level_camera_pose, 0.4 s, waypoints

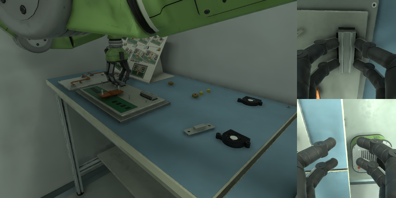R 182 176 119, 0 100 0, -79 0 -61, 29, tips 18 -23 147, 18 23 147, -18 23 147, -18 -23 147. L -139 256 829, 0 100 1, 76 -1 65, 20, tips 18 18 147, 18 -18 147, -18 -18 146, -18 18 146. Base. Camera 283, 0 39 92, 100 1 0
R546544280500600500421500439029t500500500i500500500m500500500r500500500 L465564457500600501576499565020t500500500i500500500m500500500r500500500 B500500500

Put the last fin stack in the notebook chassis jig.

Rt500501500m500499500 L465564457500600501577500564029t500504500i500495500m500495500r500505500
